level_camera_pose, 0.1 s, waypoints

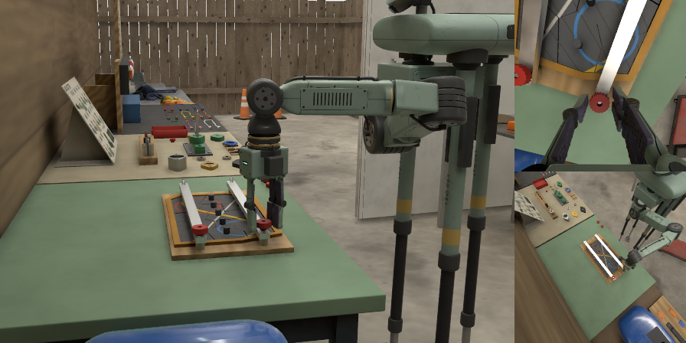R 13 364 1148, 0 100 0, 86 0 51, 40. Base. Camera 428, 0 22 97, 100 0 0
R503591537500600500586500551040 B500500500

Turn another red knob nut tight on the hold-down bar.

R504591537500600500535500594039
